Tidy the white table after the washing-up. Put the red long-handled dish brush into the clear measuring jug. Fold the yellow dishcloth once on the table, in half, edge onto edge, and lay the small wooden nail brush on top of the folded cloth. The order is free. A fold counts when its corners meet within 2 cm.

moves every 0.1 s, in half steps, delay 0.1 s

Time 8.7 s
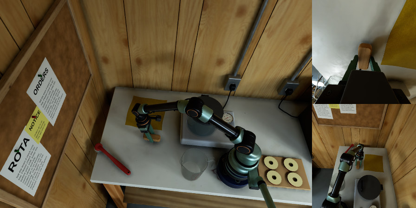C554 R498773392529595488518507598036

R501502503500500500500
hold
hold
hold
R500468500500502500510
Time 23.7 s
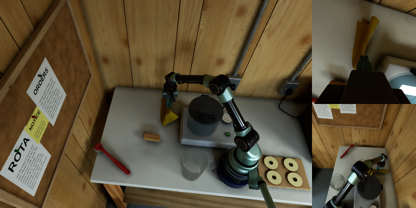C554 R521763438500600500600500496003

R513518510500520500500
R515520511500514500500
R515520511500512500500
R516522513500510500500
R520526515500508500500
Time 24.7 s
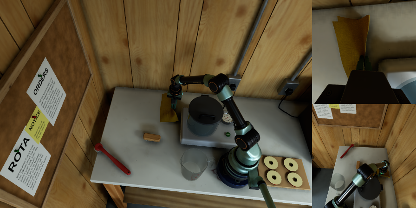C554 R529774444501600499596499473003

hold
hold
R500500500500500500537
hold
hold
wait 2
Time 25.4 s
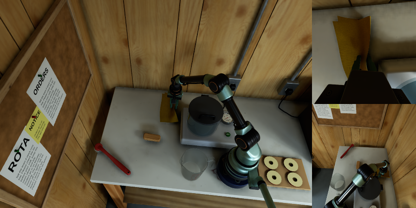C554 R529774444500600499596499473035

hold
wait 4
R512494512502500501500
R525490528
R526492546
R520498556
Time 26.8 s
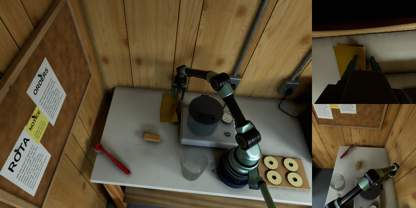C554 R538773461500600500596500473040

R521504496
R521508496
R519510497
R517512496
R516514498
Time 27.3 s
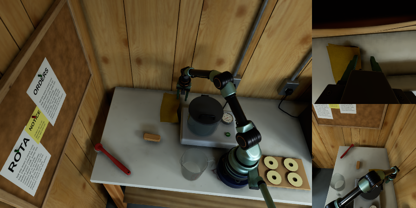C554 R544775460500600500596500473040

R510508498
hold
R500500500
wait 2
R498478499
R494454500
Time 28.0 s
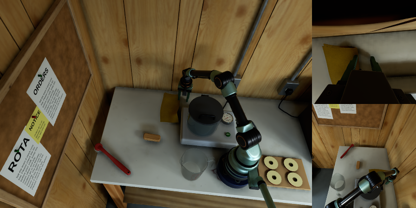C554 R545776460500600500596500473040

R476442494500492500500
R455442489500482500500
R430456481500470500500
R412476472500462500500
R411486458500454500500
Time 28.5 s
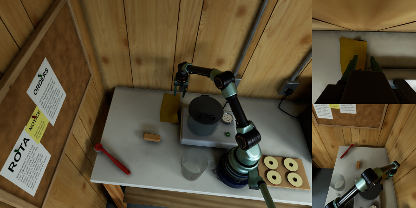C554 R533762457500600500599500490040

R419488444500450500500
R432490430500444500500
R445494418500442500500
R455496411500440500500
R463496408500440500500
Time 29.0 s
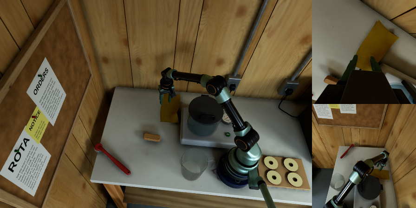C554 R513760438500600500592500540040

R466496405500442500500
R469498404500442500500
R469498404500440500500
R466496405500440500500
R466498405498442499500
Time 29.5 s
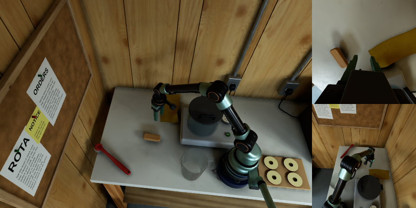C554 R505759414499600500560500580040

R469504409498444499500
R477520432500456500500
R485536454500472500500
R492526477500488500500
R499508493500496500500
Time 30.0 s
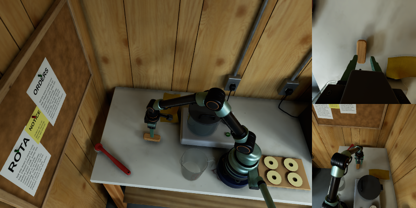C554 R498763393500600500519500598040

hold
hold
hold
R499500502500500500520
hold
hold
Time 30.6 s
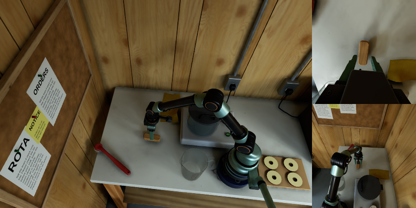C554 R497764393500600500517500599060

hold
R500514500
R496536498
R496548498
R498544499
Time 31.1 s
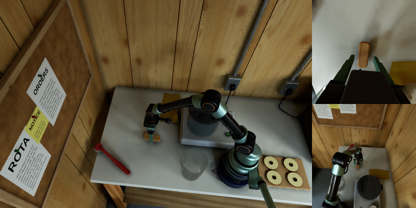C554 R497769392500600500517500599060

R500532500
hold
hold
hold
R500500500500500500468
hold
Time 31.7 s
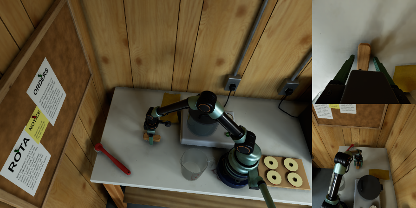C554 R497774392500600500517500599060

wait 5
R500500500500500500490
hold
hold
hold
hold
R500468500
R502436501500502500500
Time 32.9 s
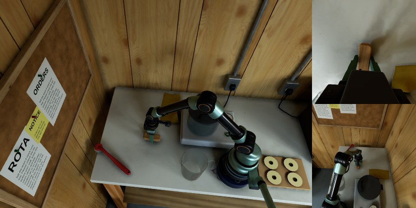C554 R497775392500600500517500599035

R507418514499510497500
R515416530499524497500
R527440555500546500500
R539472577500564500500
R544492590500572500500
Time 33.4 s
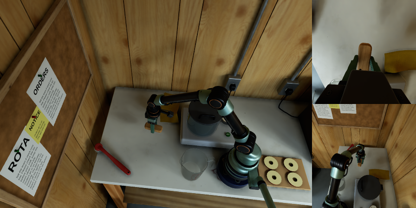C554 R502755402500600500542500591035

R544498592500572500500
R544500590500574500500
R544500590500574500500
R544500592500574500500
R544504590500572500500
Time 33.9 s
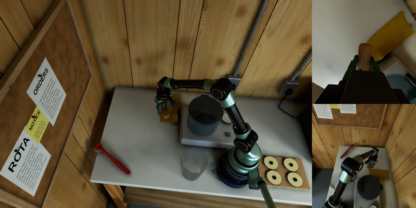C554 R514755427500600500591500542035

R541518587502570501500
R537534576502562501500
R525558550500540500500
R511576524500518500500
R501568507502506501500
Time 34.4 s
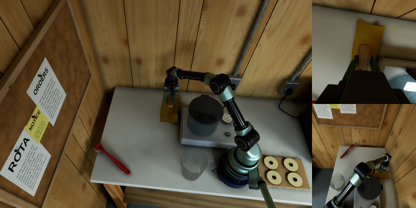C554 R523762446501600499600499492035

R499548502
R498524499
R500508500
hold
hold
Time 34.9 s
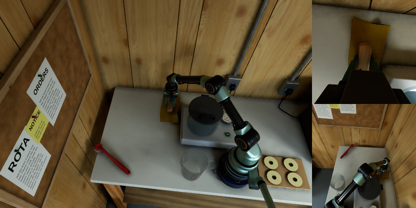C554 R523774447500600500599500489035

hold
R498500499500500500515
R498502499
hold
hold
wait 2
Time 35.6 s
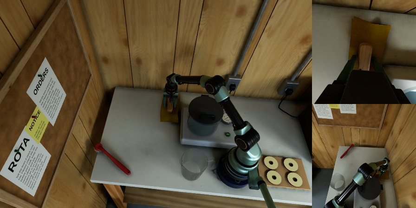C554 R523774447500600500599500489050

hold
R500504500
R500512500
R500518500
R500520500
R500516500
R500514500
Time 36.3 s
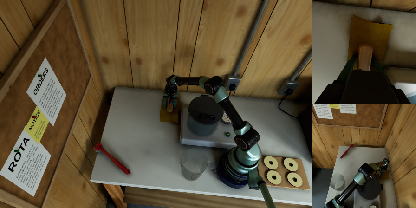C554 R523777447500600500599500489050

R503512499
R503508499
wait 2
R502508496
R499508493500500500500
R495506487
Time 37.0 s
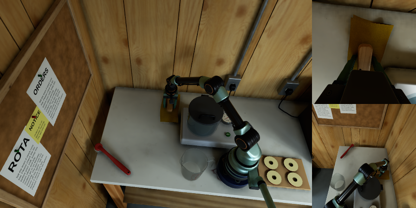C554 R523777447500600500599500489050

R492506483500500500500
R493508482
R493508482
R496508483
hold
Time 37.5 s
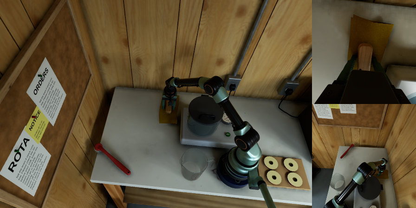C554 R521777444499600502599502489050

R500506494
hold
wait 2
R497508488
R489508474
R482508460
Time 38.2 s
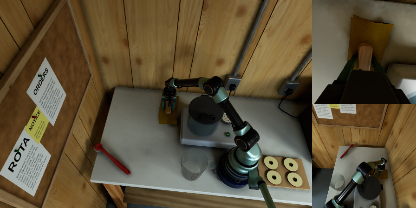C554 R520777442499600502599501489050

R478508449
R477508442
R478508439498502499500
R478508439
R479508437498502499500
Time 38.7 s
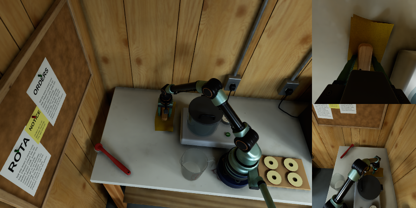C554 R514777428498600501599502488050

R482508436498502499500
R485508437498504499500
R488508436498504499500
R489508434498504499500
R490508435498504499500
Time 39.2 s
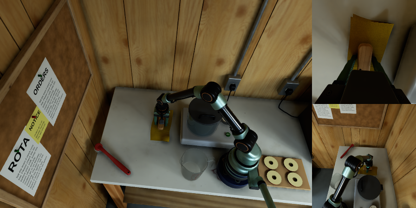C554 R509777414498600501599502486050

R492506436498506499500
R493506434498506499500
R493508434500506500500
R492508436500508500500
R495508435498510499500
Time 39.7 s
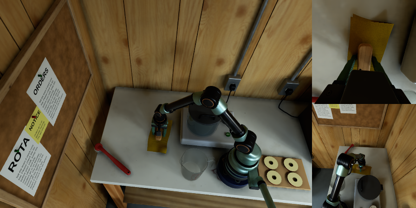C554 R506777396498600501598502480050

R495506435498510499500
R495506435500510500500
R494506437500510500500
R496506438498512499500
R497506436500512500500
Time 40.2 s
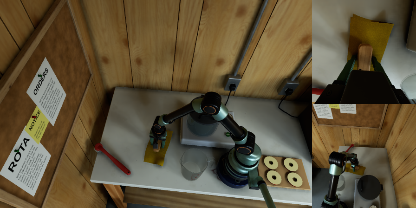C554 R504777379498600501595502470050

R497506436500512500500
R495506439500512500500
R496506448500512500500
R498506462500508500500
R501506481
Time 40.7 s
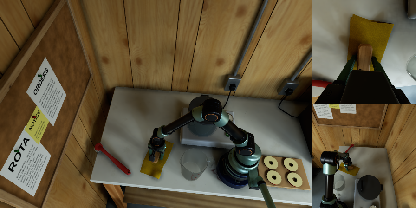C554 R502777365498600500592502461050

hold
hold
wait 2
R501506492
R502506479
R501506468
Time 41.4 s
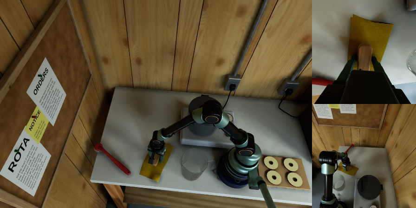C554 R502777363498600500591502460050

R498506458
R498506454
R499506452
R499506452
R497506451500500500500
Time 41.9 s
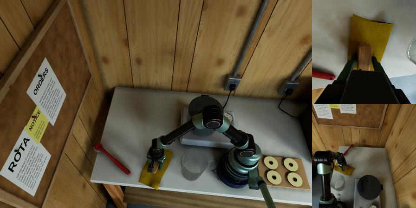C554 R501777351498600500591502460050

R499506452
R500506454
R499506461
R500506470
R500506478
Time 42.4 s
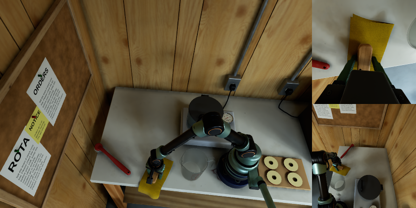C554 R500777340498600500591502460050

hold
hold
hold
hold
hold
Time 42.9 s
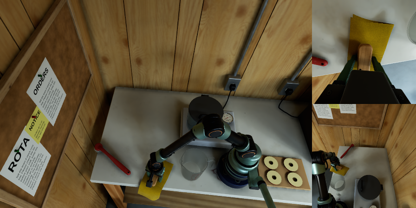C554 R500777338498600500591502460050

hold
hold
hold
hold
R502506505
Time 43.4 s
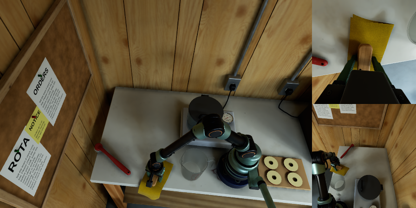C554 R500777338498600500591502460050

R504506517
R504506528
R505506535
R506506537
R506506537
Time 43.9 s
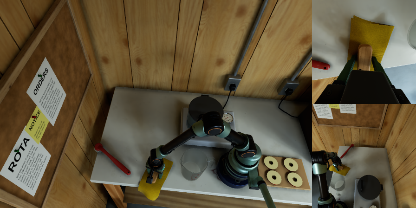C554 R500777344498600500591502460050

R506506537
R505506539
R505506539
R505506539
R506506537
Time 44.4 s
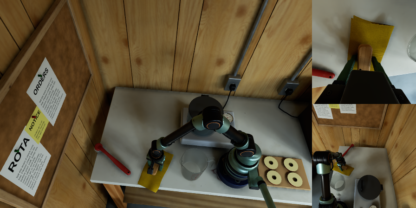C554 R501777353498600500591502460050

R506506537
R507506535
R506506533
R504506521
R502506510
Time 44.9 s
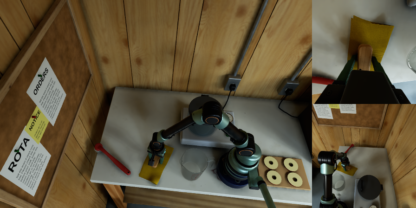C554 R502777363498600500591502460050

hold
hold
hold
R504482502
R504454502501500498500
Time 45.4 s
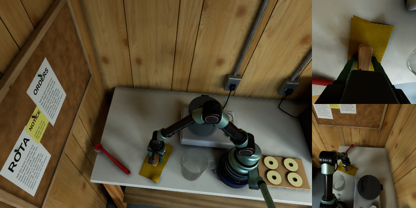C554 R502775363498600500591502460050

R498426499499498497500
R488412497499490497500
R460430487501464498500
R430460477501436498500
R414484472501422498500
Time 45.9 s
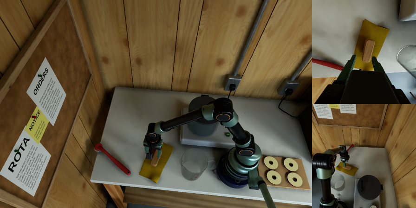C554 R494758360500600500599500485050

R408498472500420500500
R407504469500418500500
R408504470500418500500
R413508474500422500500
R419516477499428502500
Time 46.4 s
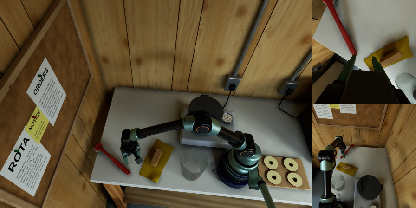C554 R469758353502600500582499558050

R439534481499446502500
R462552488499468502500
R480542496499484502500
R492518499
hold
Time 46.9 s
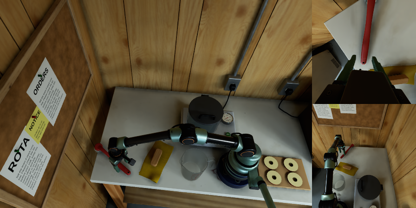C554 R460767350501600500561499579050

hold
hold
R502522501499502502494
R506544502499504502500
R506546502500504500500
R501536503
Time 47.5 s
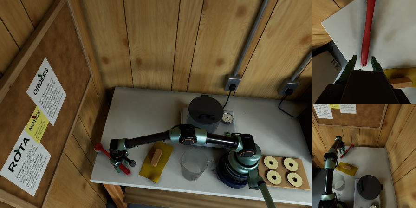C554 R460772350500600500563500578044

R497522501
hold
hold
hold
R502500501500500500497
hold
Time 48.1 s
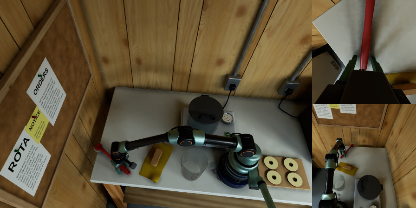C554 R460777350500600500563500577044

R500498500
hold
R498500499500500500497
hold
R500500500500500500497
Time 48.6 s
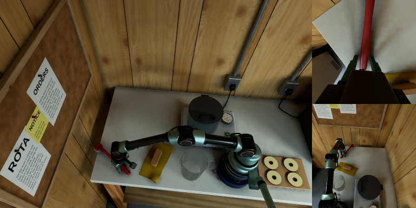C554 R460777350500600500563500577038

hold
R500500500500500500497
hold
R500500500500500500497
hold
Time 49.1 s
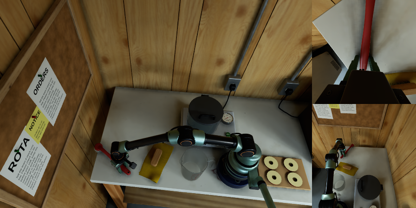C554 R460777350500600500563500577032

R502500501500500500497
hold
R500500500500500500497
hold
hold
